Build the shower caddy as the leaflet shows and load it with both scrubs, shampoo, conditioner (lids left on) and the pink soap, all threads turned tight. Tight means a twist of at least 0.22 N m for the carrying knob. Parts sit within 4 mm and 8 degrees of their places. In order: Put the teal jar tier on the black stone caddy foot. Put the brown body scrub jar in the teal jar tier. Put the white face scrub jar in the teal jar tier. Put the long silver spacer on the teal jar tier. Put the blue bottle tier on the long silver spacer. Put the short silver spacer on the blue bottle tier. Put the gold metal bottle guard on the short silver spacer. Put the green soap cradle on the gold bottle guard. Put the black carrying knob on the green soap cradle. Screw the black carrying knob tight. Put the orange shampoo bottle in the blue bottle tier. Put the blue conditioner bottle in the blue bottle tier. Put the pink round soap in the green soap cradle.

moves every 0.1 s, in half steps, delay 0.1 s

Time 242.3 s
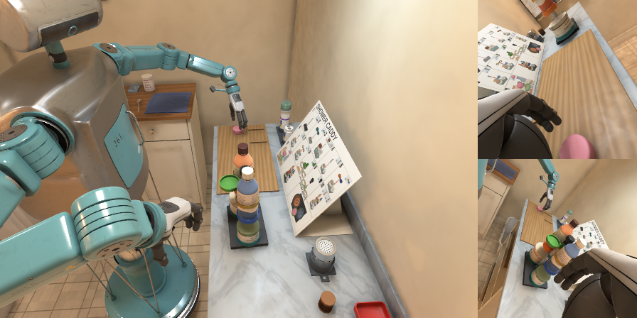C541 R467615326501600500545499589073t515503624i521590626m504590625e394583280 L492679529500600500452500588068t515494624i521412625m504411625e420603541

hold
hold
L500520500
L500540498t500497500i500503500m500503500
L500544498498500500500t500498500i500502500m501501500
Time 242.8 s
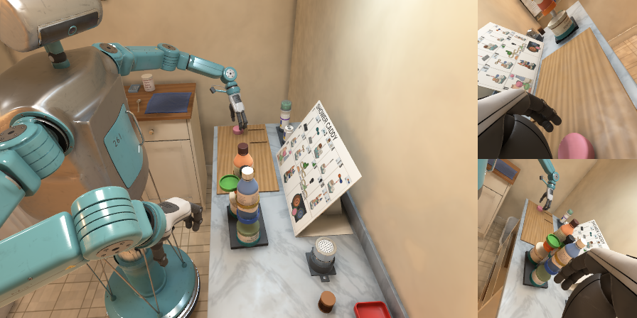C541 R467615326500600500545500589073t515503624i521590626m504590625e394583280 L492683529500600500452499588067t515494625i521412625m504412625e421606540

L502534499t500494500i500504500m501502500
L502520500t500497500m500504500
Lt500497500i500503500m500502500
Lt500499500i500501500m500502500
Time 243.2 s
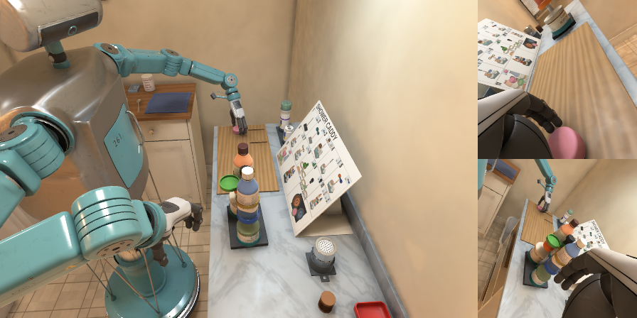C541 R467615326500600500545500589073t515503624i521590626m504590625e394583280 L492688529500600500452500588059t515490625i521416625m504415625e422609538

Lt500498500i500502500
Lt500494500i500505500m500502500
L500500500t500496500m500505500
Lt500496500i500505500
Lt500496500i500505500m500505500
